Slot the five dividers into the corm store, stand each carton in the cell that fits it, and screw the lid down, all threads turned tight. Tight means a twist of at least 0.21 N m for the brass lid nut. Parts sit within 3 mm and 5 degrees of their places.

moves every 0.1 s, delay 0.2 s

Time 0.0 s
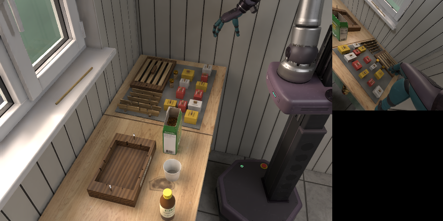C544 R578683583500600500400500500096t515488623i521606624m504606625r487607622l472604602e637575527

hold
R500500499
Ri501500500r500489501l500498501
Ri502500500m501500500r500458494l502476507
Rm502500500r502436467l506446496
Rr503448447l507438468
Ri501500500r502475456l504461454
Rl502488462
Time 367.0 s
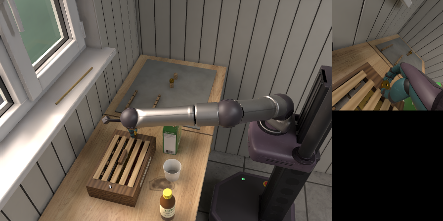C544 R462738463499600501506499600019t517529624i523562625m507563626r490543556l478541551e552674428

hold
R503500500499503500500t498513497m499492497
hold
hold
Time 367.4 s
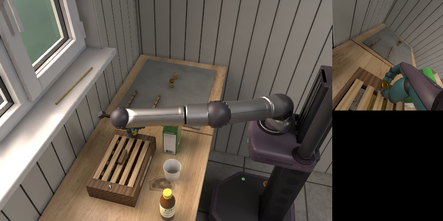C544 R462738464500600501533499594019t517528624i523562625m507563625r490543556l478541551e545681435

hold
R502499500t498507498i500497499m500496498
R502498500499498499500t500499500i500499500m501500500
R503497500499486499500t500498500i500502500m500502500
R503496500499472500500t500496500i499504500m500504500
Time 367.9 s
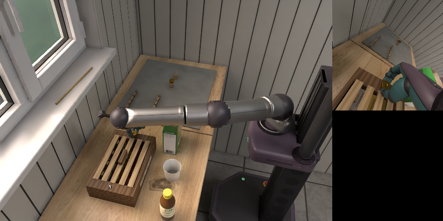C544 R462738463500600501534499594020t517528625i524563625m506563626r490543556l478541551e545681435

R503496499499454500500t499490500i500511500m499511500r500499502l500499501e539461465
R503497499500442500500t498484499i500519499m500516499r500497503l500498505e545452471
R502498500500434500500t498489500i500515500m500512500r500498506
R501498500500431501500t499495500i500507500r500499504
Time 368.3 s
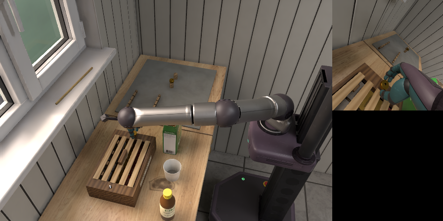C544 R463737463500600500501500600034t517521625i523570625m506571626r490542557l478541551e551674429

R501497500500430501500r500500503
R500497499500430501500r500500502l501500502
R500497499500434501500i500499500r500500502
R500497500500440502500r500500502
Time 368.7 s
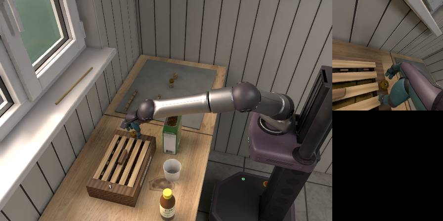C544 R463737463501600499431501572052t515513625i524581625m506580626r490540562l478539556e564655428

R500496500500447502500r500500502l500500502
R500495500500452502500r500500502
R500495500499454502500r500500502l500500502
R500495500499453502500
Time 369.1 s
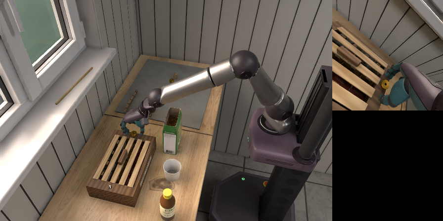C544 R463737464502600500402502521052t515513625i524580625m506580626r490540564l479539558e566641453

R501496501499446502500
R500496502499440502500
R500497502498434502500e475545569
R500498502498431501500m500499500
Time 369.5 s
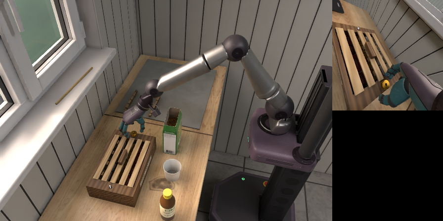C544 R463737463502600501406502467052t515513625i524580625m506580626r490540566l479539560e564641481

R501500501498430501500t500505499i500498500m500497499r500500499l500500499
R501501500498432501500t500505500i500495500m500495500r499500500l501500500
R501502499498440501500t500505500m500495500
R501502498498451500500t500504500i500495500m500495500r500500501
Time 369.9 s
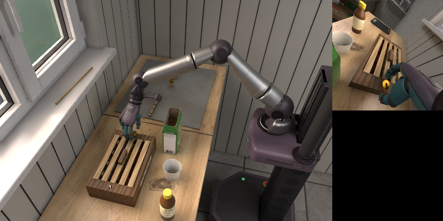C544 R463737464501600502464502407048t515515624i524579625m506578625r490540566l479539559e554657499

R501501498499468500500t500504500i500495500m500495500
Rt500504500i500495500m500495500
Rt500504500i500495500m500495500
Rt499504500i500495500m500495500
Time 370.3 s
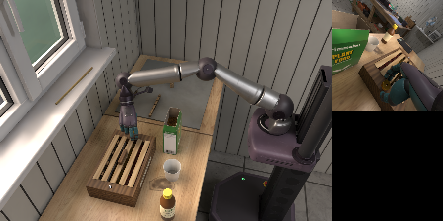C544 R462738463501600500515500401037t515520624i524573625m506572625r490540566l479539560e542675496

Rt499504500i500495500m500495500
Rt500504500i500495500m500495500
Rt500505500i500495500m500495500
Rt500505500i500495500m500495500
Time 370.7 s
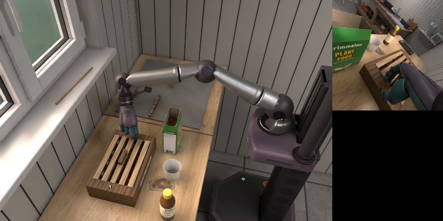C544 R462738463500600500518500402026t515525625i524567625m506566625r490540566l479539560e541677494

Rt500500499i500495500m500500499
Rt500503499i500499499m500498499
Rt501509498i499497499m500496498r500500498l500500499
Rt501512497m500494498r500500497l500500497
Rt501511498i499496499
